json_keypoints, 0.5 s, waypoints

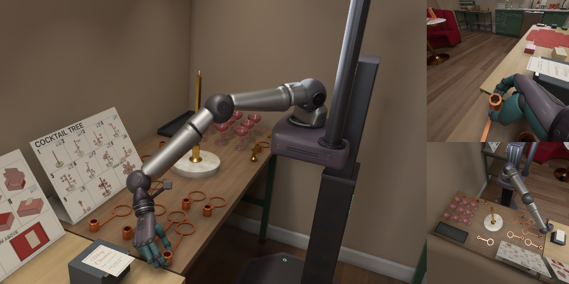R 296 594 24, -56 -11 -82, -20 98 0, 37, tips 15 19 124, 24 71 125, 6 71 125, -10 40 66, -22 40 60. Base. Camera -151 1326 775, 37 -84 -41, -90 -42 6
{"arm": {"points": [363.0, 607.3, 122.6, 301.4, 565.6, 24.2, 290.1, 621.6, 24.1], "thumb": [14.9, 19.1, 124.4], "index": [23.6, 71.2, 125.5], "middle": [5.8, 71.1, 125.4], "ring": [-10.0, 40.3, 66.2], "little": [-21.6, 39.5, 59.7]}, "base": [0.0, 0.0, 0.000]}

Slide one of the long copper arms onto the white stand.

{"arm": {"points": [363.0, 607.4, 122.5, 298.9, 578.2, 24.1, 292.7, 609.1, 24.0], "thumb": [16.0, 35.8, 121.7], "index": [22.8, 60.2, 123.8], "middle": [5.7, 60.1, 122.8], "ring": [-10.0, 39.8, 65.4], "little": [-21.2, 39.8, 59.5]}, "base": [0.0, -0.1, 0.000]}
